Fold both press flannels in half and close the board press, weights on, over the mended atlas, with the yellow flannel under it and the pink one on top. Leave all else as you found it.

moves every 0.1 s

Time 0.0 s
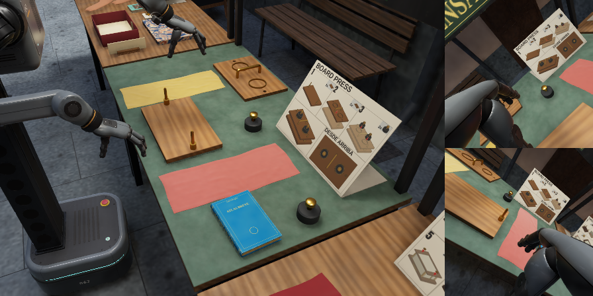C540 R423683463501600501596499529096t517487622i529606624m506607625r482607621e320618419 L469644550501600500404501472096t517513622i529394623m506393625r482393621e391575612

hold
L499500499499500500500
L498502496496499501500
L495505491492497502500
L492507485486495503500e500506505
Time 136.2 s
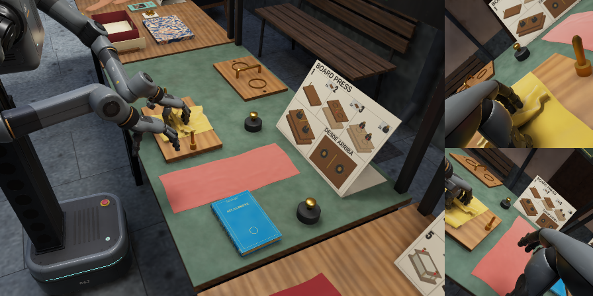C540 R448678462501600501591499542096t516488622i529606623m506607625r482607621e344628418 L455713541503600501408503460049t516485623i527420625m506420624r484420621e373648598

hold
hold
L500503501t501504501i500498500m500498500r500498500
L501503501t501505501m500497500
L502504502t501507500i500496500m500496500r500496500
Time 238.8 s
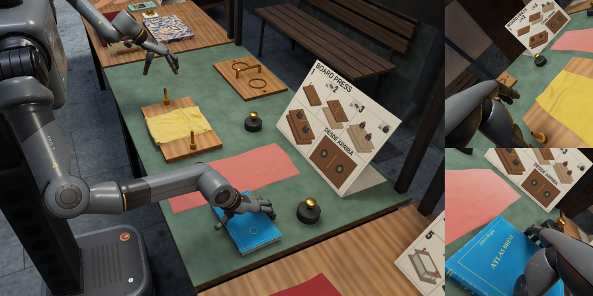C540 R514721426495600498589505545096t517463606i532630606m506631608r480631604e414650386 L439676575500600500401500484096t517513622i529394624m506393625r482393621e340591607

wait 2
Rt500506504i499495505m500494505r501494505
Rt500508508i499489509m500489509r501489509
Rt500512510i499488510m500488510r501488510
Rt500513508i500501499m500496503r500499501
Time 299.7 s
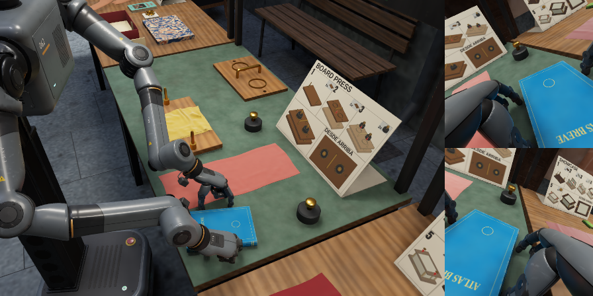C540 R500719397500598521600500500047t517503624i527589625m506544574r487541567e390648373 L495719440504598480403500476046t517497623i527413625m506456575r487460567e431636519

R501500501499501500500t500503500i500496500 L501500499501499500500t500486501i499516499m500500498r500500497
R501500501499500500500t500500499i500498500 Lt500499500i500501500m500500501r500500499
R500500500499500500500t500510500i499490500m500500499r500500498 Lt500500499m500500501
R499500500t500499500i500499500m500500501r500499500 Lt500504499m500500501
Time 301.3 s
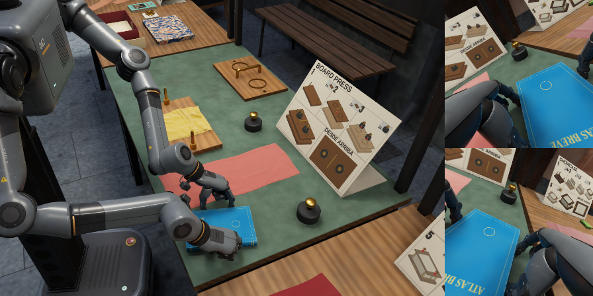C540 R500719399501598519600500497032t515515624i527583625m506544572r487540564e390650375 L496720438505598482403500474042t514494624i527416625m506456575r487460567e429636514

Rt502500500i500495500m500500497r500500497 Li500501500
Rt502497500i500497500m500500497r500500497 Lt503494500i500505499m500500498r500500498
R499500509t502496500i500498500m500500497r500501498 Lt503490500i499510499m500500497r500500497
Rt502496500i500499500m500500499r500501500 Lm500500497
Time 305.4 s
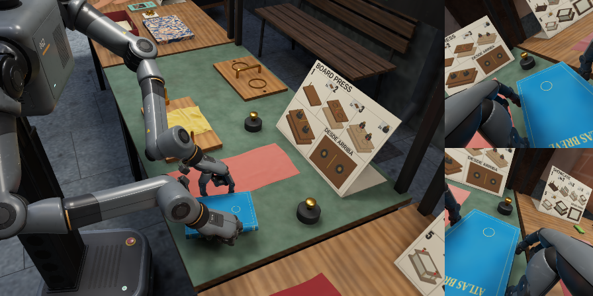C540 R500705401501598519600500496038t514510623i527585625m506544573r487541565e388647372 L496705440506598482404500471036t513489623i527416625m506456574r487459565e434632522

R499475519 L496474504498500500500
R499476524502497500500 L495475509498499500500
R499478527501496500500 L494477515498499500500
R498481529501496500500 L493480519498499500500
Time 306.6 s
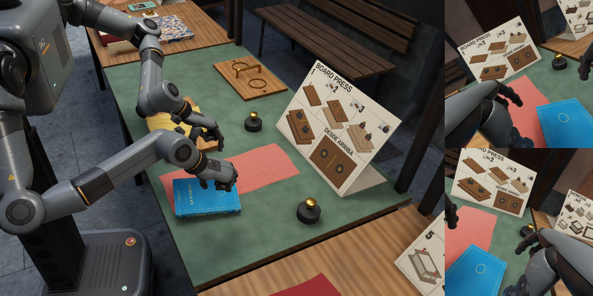C540 R497686433499598521600500507039t517509623i527585625m506544573r487541565e395649375 L488686471508598481408500462039t516491623i527416625m506456574r487459565e433630556

R495495529500498500500 L491496529500497500500
R493497532500498500500t500499500 L492497525500498500500
R492498534500497500500 L492498523500498500500
R492498535 L491498522501497500500
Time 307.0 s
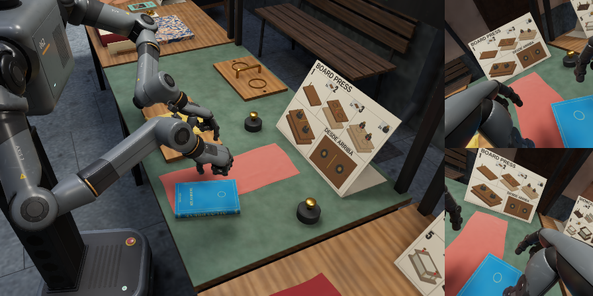C540 R494685447498598521599500511040t517507623i527585625m506544575r487541566e398652380 L484685482509598481409500459041t517493623i527416625m506456575r487459567e429630566

R492498534500498500500 L491499522501497501500
R491499534500497500500 L492499521500498501500
R491499535500497500500 L491500521500498500500
R490500536501497500500 L491499521500497500500
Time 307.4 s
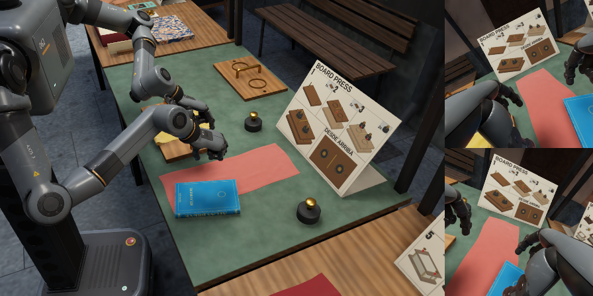C540 R491685460497598521599500514040t517507623i527585625m506544575r487541566e402656387 L481685490509598481410500456041t517493623i527416625m506456575r487459567e424629574

R490499535500497500500 L491499521500497500500
R490499534499498500500 L492499522501497500500
R491499531499499499500 L490500524502497501500
R492500529498499499500 L489500526503496502500
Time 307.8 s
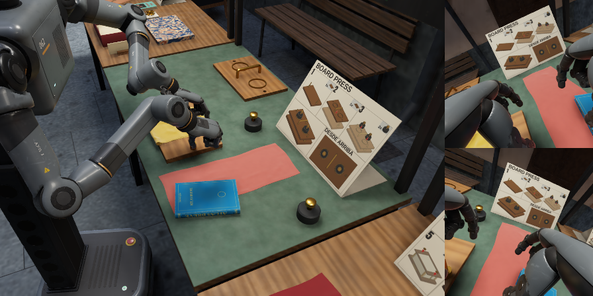C540 R486684475496597523598500519040t517507623i527585625m506544575r487541566e405658394 L476684502510597479412499453041t517493623i527416625m506456575r487459567e416627583

R493500527497499499500 L489500528504495502500
R493500527 L489500529503496501500
R493499527498499499500 L489500530503496501500
R492499527 L488500529
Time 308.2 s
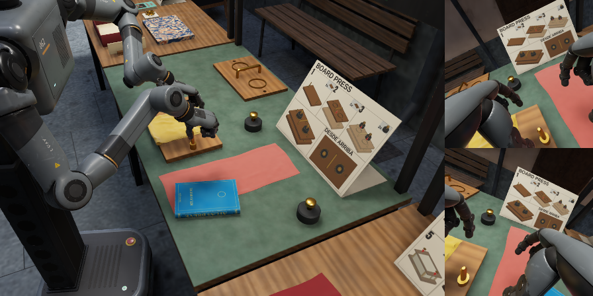C540 R483684487495597522598500522040t517507623i527585625m506544575r487541566e408660401 L471684514511598481414499449041t517493623i527416625m506456575r487459567e407624592

R491499528499499500500 L489500527502497501500
R490500530499499500500 L490500525
R490500531 L490500525501498500500
R490500530499499499500 L490501526502497501500
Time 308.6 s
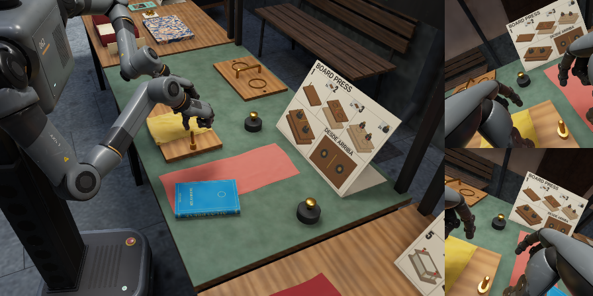C540 R479684500494597522597500524040t517507623i527585625m506544575r487541566e410661409 L467684526511597480415499448041t517493623i527416625m506456575r487459567e398618599

R490500528 L489501527
R490500526498500499500 L488502528
R490501525498500499500 L486503529502497501500
R489503525499500499500 L486503528
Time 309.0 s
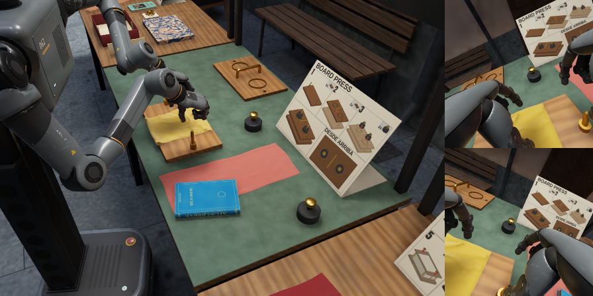C540 R475685511494598521597500525040t517507623i527585625m506544575r487541566e412662417 L461685538512598481416500446041t517493623i527416625m506456575r487459567e388609604

R487504526 L486503525
R485505528500499500500 L487504523501499501500
R483506529 L487507520
R483508528 L487509519
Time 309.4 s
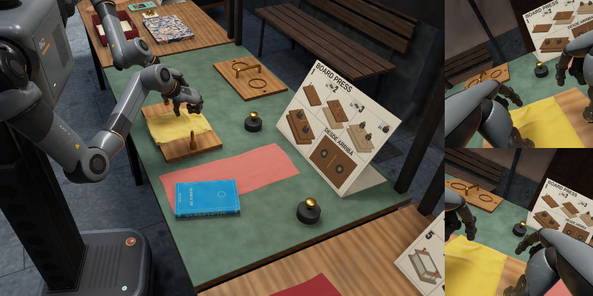C540 R469687523493597522596501527040t517507623i527585625m506544575r487541566e411662425 L455687547512597480416499446041t517493623i527416625m506456575r487459567e379600607

R484512524 L487513521
R487517518 L488518519503497501500
R490521512498501498500 L489522516
R493524508 L492524512
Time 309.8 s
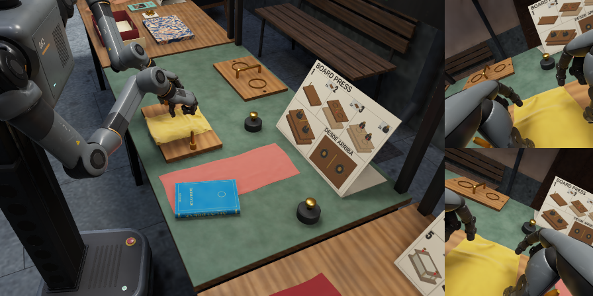C540 R464695530493597522596501527040t517507623i527585625m506544575r487541566e409663430 L450695555513597481416500445041t517493623i527416625m506456575r487459567e374598607

R495523506 L495523506
R496521505 L498521501
R497518504 L501518498
R497515503 L502514497
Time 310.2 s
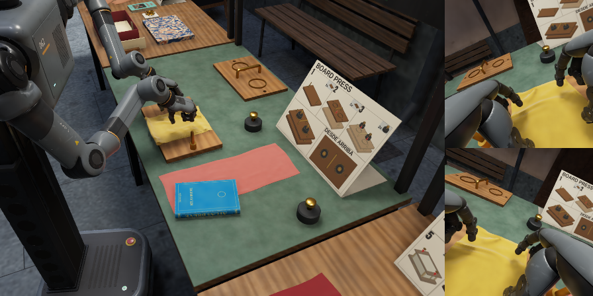C540 R463703532493597523596501528040t517507623i527585625m506544575r487541566e407664431 L449704556513597480416500446041t517493623i527416625m506456575r487459567e374603607

R497510503 L502510497
R498507502 L502507497
R498504502 L502503497
L502501498
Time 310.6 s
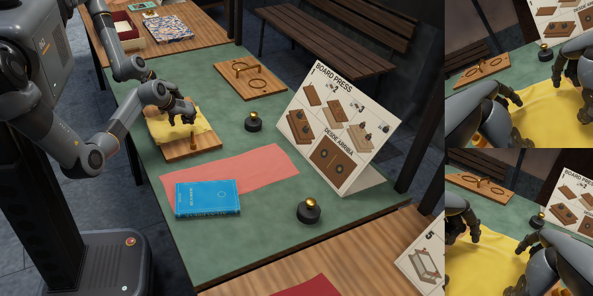C540 R462706532492597524596501528040t517507623i527585625m506544575r487541566e406664431 L449706555513597479416500446041t517493623i527416625m506456575r487459567e374606607

hold
L502500499504497503500
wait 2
R499499500 L501499500
R500498498 L500498502
R501496495 L499496505
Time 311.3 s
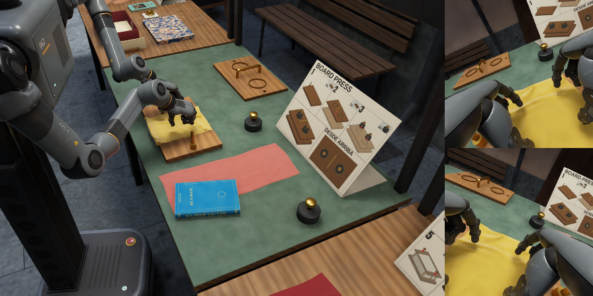C540 R462706532492597523596501528040t517507623i527585625m506544575r487541566e406664431 L449706556513597480416500446041t517493623i527416625m506456575r487459567e374606607

R503495492 L498494508
R505493488 L496492510
R506490486 L494490512
R505485486e510496487 L493486513
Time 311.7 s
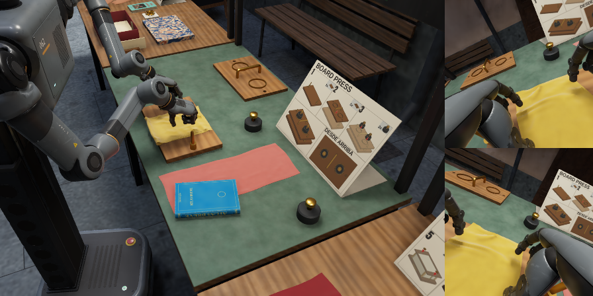C540 R464703528494598521596500527040t517507623i527585625m506544575r487541566e407664428 L448703560511598482417500444041t517493623i527416625m506456575r487459567e373601607

R505482487e518492484 L494483512
R505480489e521490484 L495481510
R504481492e519491488 L496481508
R503481494e514493492 L497480506
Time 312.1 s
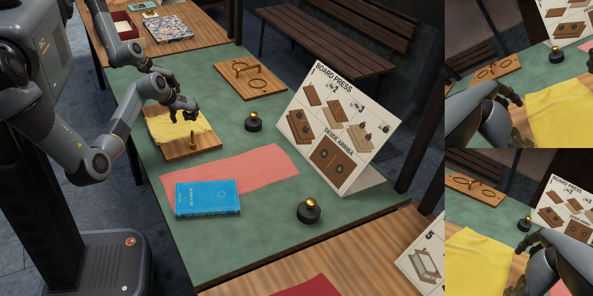C540 R466695523495598521596500526040t517507623i527585625m506544575r487541566e414661422 L445695564511598483417500444041t517493623i527416625m506456575r487459567e370590607

R502481496 L498481504
R501484497 L499485503
R500488498 L500488502
R500492500 L500492501
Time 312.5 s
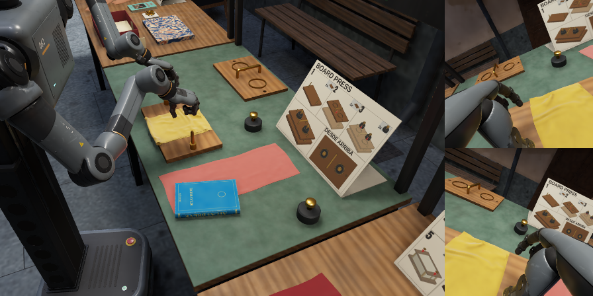C540 R466688522495598521596500526040t517507623i527585625m506544575r487541566e416659421 L445688566511598483417500444041t517493623i527416625m506456575r487459567e368582606

R500495500 L500495500
hold
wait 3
Li500499499
Lt516492502i501491499m500500505r500501501
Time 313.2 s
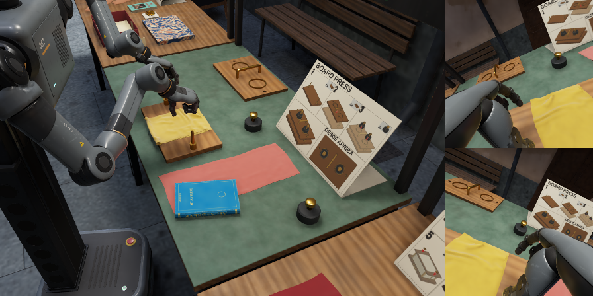C540 R466687522494598521596500526040t517507623i527585625m506544575r487541566e417659421 L445687566511598483417500444041t517493623i527415625m506456575r487459567e368581605

Lt544468495i503474494m500489531r500499518
Lt555444478i505453481m500446550r499477545
Lt538428460i505454475m500403529r494426546
Lt500431456i503472482m500403495r491401513
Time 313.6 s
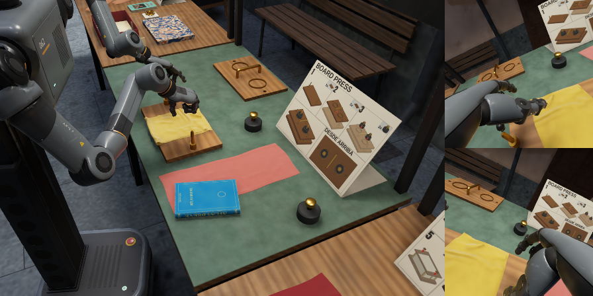C540 R466687522494598521596500526040t517507623i527585625m506544575r487541566e417659421 L445687566511598483417499444037t575443605i532371610m506408627r486438613e368581605

Lt486456470i501490491r492420486
Li501495494
Lm500494494r499489490
Ri500501500 Lt495496498r500496496
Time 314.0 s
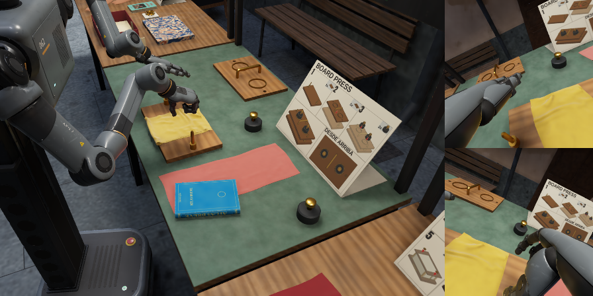C540 R466687522494598521596500526040t517507623i527585625m506544575r487541566e417659421 L445687566511598483417500444030t562399575i533359598m506348603r478358599e368581605

Rt516506501i501510499m500500505r500499502
Rt543531495i503530493m500511531r500499516
Rt555555478i505543483m500554549r499526547
Rt538572461i505541478m500597528r494577546
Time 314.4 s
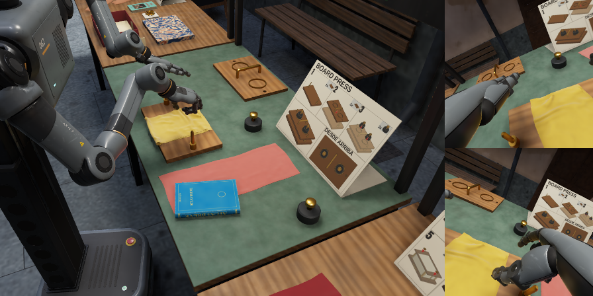C540 R466687522494598521596500526035t558532620i530612619m506555608r487540586e417659421 L445687566511598483417500444028t559397574i533358597m506347602r478356597e368581605

Rt504569455m500597495r492597517
Rt484546470r493576488
R500500500t484521487i501508492
Rt490507497i501506494m500506494r499511491
